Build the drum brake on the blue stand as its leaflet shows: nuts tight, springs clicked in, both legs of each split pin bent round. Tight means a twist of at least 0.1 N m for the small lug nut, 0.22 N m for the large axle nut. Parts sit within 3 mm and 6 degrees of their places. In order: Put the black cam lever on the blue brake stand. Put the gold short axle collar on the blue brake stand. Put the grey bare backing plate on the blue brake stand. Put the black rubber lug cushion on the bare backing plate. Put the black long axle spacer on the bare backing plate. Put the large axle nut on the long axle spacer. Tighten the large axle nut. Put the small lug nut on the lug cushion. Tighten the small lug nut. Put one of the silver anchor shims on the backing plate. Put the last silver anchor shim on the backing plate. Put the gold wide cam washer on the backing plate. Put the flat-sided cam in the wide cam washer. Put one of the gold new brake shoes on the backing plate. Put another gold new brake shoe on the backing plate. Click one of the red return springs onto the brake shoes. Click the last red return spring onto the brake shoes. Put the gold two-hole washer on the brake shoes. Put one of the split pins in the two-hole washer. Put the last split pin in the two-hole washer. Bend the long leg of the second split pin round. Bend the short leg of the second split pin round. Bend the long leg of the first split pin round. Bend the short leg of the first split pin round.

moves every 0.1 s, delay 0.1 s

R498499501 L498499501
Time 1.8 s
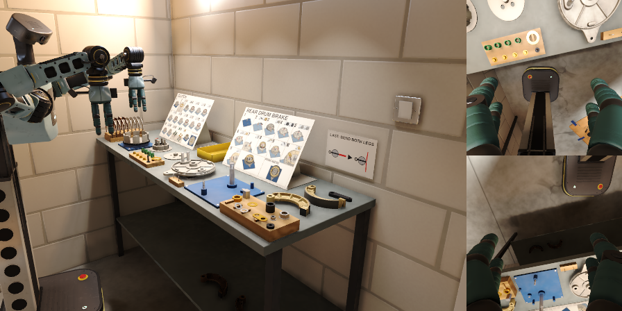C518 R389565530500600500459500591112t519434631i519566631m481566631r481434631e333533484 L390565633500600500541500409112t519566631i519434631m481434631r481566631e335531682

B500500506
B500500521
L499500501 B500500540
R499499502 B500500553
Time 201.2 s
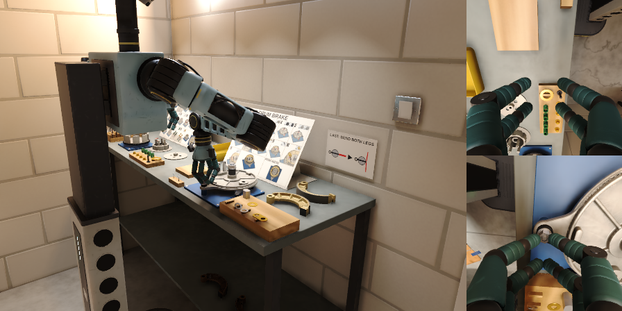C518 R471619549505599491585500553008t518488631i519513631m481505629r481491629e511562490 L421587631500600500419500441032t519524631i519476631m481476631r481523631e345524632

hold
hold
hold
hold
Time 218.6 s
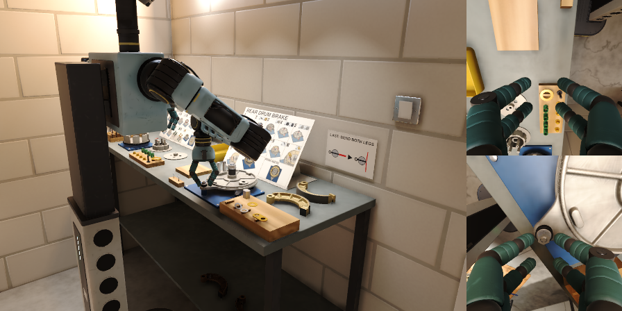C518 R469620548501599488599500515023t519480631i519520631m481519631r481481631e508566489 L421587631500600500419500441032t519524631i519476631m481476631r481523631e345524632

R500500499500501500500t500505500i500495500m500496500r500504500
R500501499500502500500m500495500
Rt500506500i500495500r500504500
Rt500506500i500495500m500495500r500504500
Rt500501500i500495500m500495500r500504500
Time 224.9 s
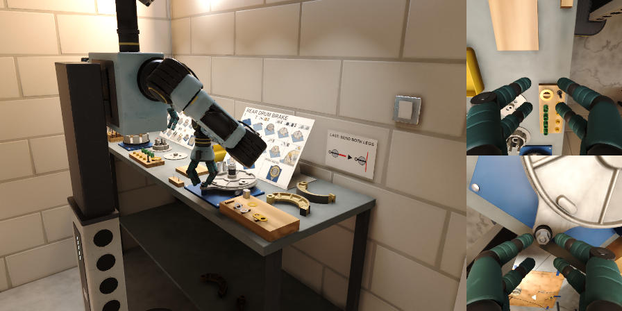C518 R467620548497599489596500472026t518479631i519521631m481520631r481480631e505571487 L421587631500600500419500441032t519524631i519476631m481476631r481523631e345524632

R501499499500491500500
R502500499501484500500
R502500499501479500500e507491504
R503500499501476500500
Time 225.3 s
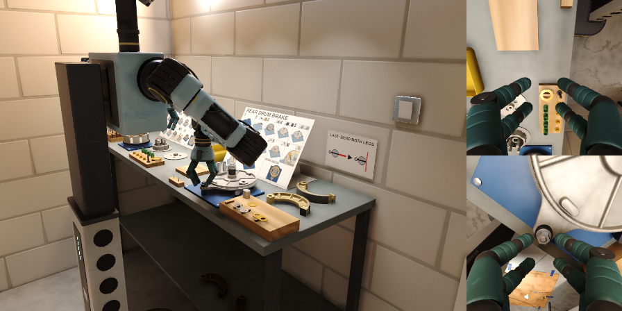C518 R468620548499599489599500489026t518479631i519521631m481520631r481480631e506569487 L421587631500600500419500441032t519524631i519476631m481476631r481523631e345524632

R503499499500476500500
R503499499500479500500
R502499499500484500500
R501499499501490500500
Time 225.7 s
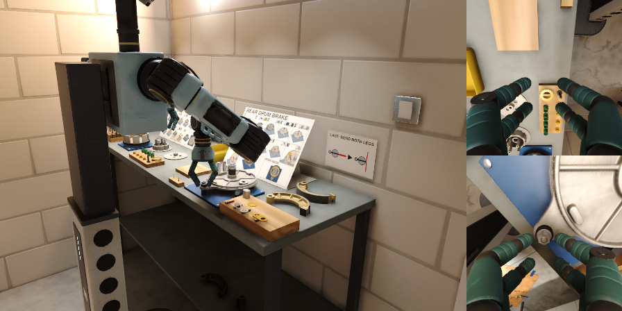C518 R469620548501599489600500509026t518479631i519521631m481520631r481480631e508567489 L421587631500600500419500441032t519524631i519476631m481476631r481523631e345524632

hold
R500500498
hold
hold
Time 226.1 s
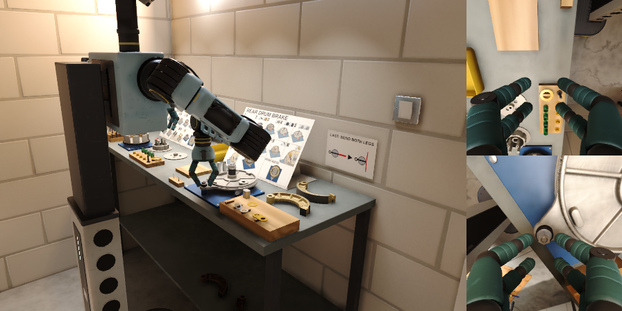C518 R469620548501599489599500514026t518479631i519521631m481520631r481480631e508567488 L421587631500600500419500441032t519524631i519476631m481476631r481523631e345524632

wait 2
Rt500505500i500495500m500495500r500504500
hold
Rt500505500i500495500m500495500r500504500
Rt500505500i500495500m500495500r500504500
Rt500505500i500495500m500495500r500504500
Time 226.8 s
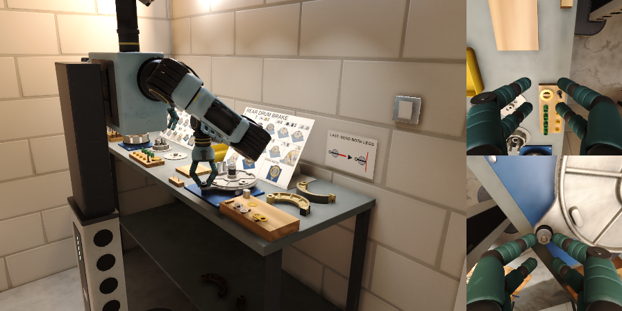C518 R469620548501599489599500514014t518485631i519515631m481515631r481484631e508567488 L421587631500600500419500441032t519524631i519476631m481476631r481523631e345524632

Rt500505500i500495500m500495500r500504500
Rt500500499i500499500m500495500r500504500
Rt500500499m500495500r500504500
Ri500500499m500495500r500504500
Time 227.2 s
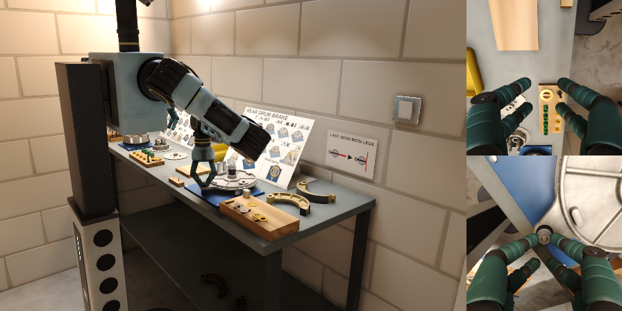C518 R469620548501599489599500514012t518486631i519514632m481510631r481488631e508567488 L421587631500600500419500441032t519524631i519476631m481476631r481523631e345524632

Rm500495500r500504500
Rr500504500
Rr500504500
Ri500498499m500498499r500501499
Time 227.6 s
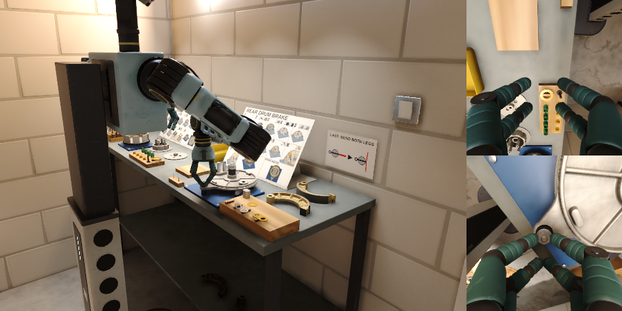C518 R469620548501599489599500514010t518487631i519513631m481505631r481492631e508567488 L421587631500600500419500441032t519524631i519476631m481476631r481523631e345524632

Rt500510496i500484494m500484492r500515493
Rt500520490i500471484m500472481r500527482
Rt500525486i500464476m500465472r500535474
Ri500466477m500466473r500534475
Ri500466477
R500499499500500500500
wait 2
R499499499500508500500
R498499499500516500500
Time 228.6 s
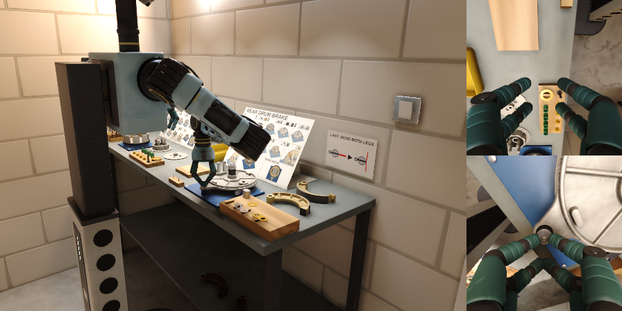C518 R469620548501599489600500510007t518488630i519512630m481503630r481494630e508567488 L421587631500600500419500441032t519524631i519476631m481476631r481523631e345524632

R497499499500522500500
R496499499500524500500
R496499499501525500500
R496499499501524500500
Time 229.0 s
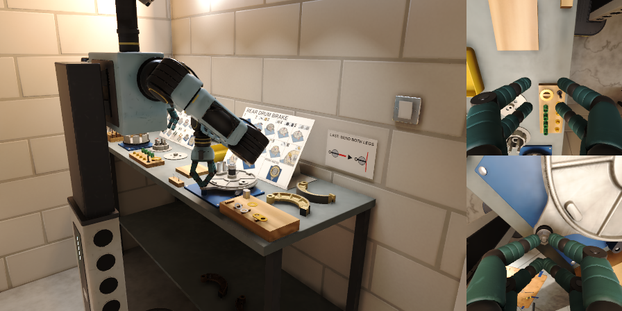C518 R468620548498599489599500488007t517488630i519512630m481503630r481494630e506569487 L421587631500600500419500441032t519524631i519476631m481476631r481523631e345524632

R497499499501518500500
hold
hold
hold
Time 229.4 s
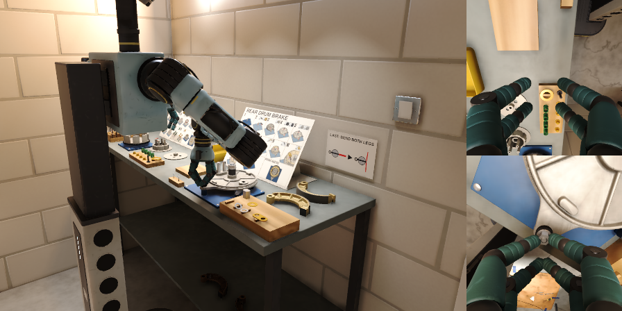C518 R467620548497599490596500473008t517488630i519512630m481503630r481494630e505571486 L421587631500600500419500441032t519524631i519476631m481476631r481523631e345524632

R499499498500501500500
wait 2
Rt501518491i499472484m500473482r500526483
Rt501506498i500490496m500490495r500510496
Rt500499500i500501500m500501500r500499500
Rt500497500i500503500m500503500r500497500
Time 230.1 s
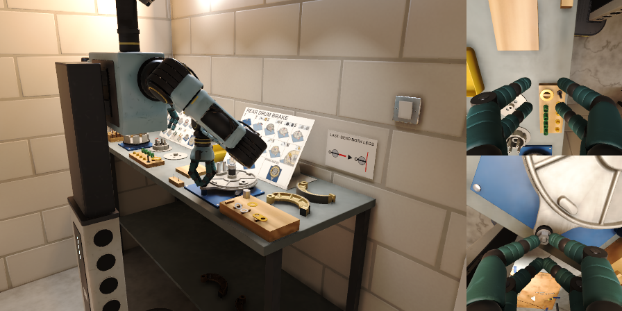C518 R467620548497599489596500472010t517487630i519514631m481505631r481493631e505571486 L421587631500600500419500441032t519524631i519476631m481476631r481523631e345524632

R500500499t500495500i500504500m500505500r500495500
Rt501491500i500508500m500514500r500489500
Rt502494501
Rt502498501i500503500m500510500r500492500
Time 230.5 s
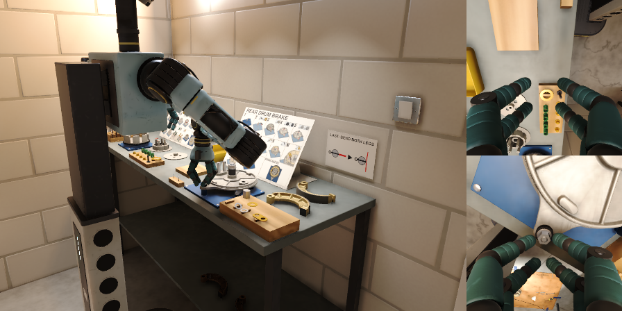C518 R467620548497599489596500472026t518479631i519521631m481517631r481482631e505571486 L421587631500600500419500441032t519524631i519476631m481476631r481523631e345524632

R500499499m500505500
R500495498
R501490497
R506484489e508492493
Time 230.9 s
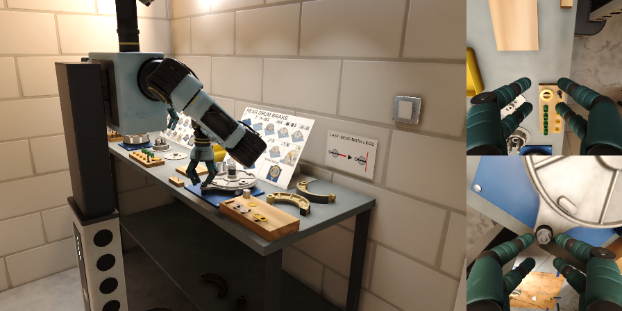C518 R467619548497599490596500472025t519480631i519521631m481520631r481480631e505570486 L421587631500600500419500441032t519524631i519476631m481476631r481523631e345524632

R513481479500501500500e512488481
R522483466500503500500t500499500
R529488456500504500500
R533493448501505499500
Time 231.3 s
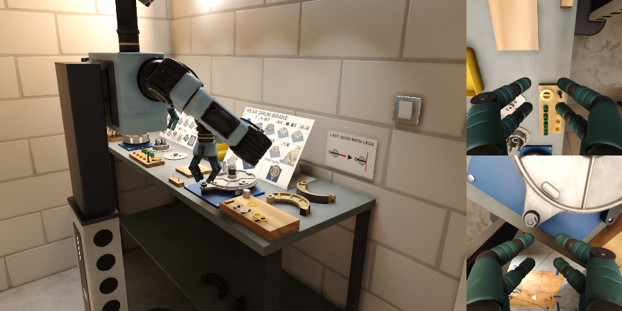C518 R474613538496599490595500469026t519479631i519521631m481520631r481480631e509566477 L421587631500600500419499441032t519524631i519476631m481476631r481523631e345524632

R535495445501505499500
R536496443501505499500
R537497443500505499500
R537498443500505499500
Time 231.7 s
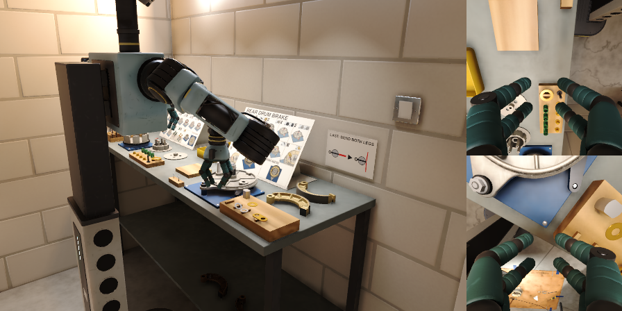C518 R484612523497600492593500464026t519479631i519521631m481520631r481480631e509556454 L421587631500600500419500441032t519524631i519476631m481476631r481523631e345524632

R536499444500505499500
R535501446500505499500
R533502449501505500500
R529506455500504500500
